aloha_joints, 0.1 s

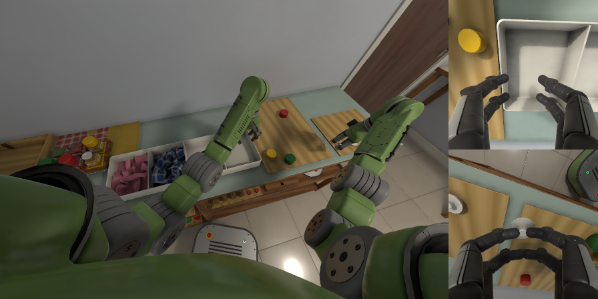R joints 33 28 47 34 144 133 -31, 588 -458 78, 16 15 -98, -68 73 0, 8, tips 18 -12 130, 18 12 130, -18 6 127, -18 -6 128. L joints -26 15 60 43 104 165 65, 533 -23 107, 0 1 -100, -41 91 1, 48, tips 18 32 146, 18 -32 147, -18 -32 146, -18 32 147. Torso joints 671. Base. Head 9 57. Camera 103 8 664, 53 8 -84, 15 -99 0
[-0.457, 0.268, 1.048, 0.744, 1.815, 2.883, 1.131, 0.38, 0.018, 0.032, 0.146, 0.018, -0.032, 0.147, -0.018, -0.032, 0.146, -0.018, 0.032, 0.147, 0.569, 0.494, 0.817, 0.587, 2.513, 2.319, -0.541, 0.07, 0.018, -0.012, 0.130, 0.018, 0.012, 0.130, -0.018, 0.006, 0.127, -0.018, -0.006, 0.128, 0.671, 0.000, 0.000, 0.000, 0.151, 1.001]

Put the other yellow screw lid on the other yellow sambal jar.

[-0.565, 0.401, 0.857, 0.805, 1.836, 2.868, 1.256, 0.38, 0.018, 0.032, 0.146, 0.018, -0.032, 0.147, -0.018, -0.032, 0.146, -0.018, 0.032, 0.147, 0.569, 0.495, 0.816, 0.587, 2.513, 2.320, -0.541, 0.00, 0.018, -0.005, 0.125, 0.018, 0.000, 0.124, -0.018, 0.000, 0.124, -0.018, 0.000, 0.124, 0.671, 0.000, 0.000, 0.000, 0.154, 1.000]
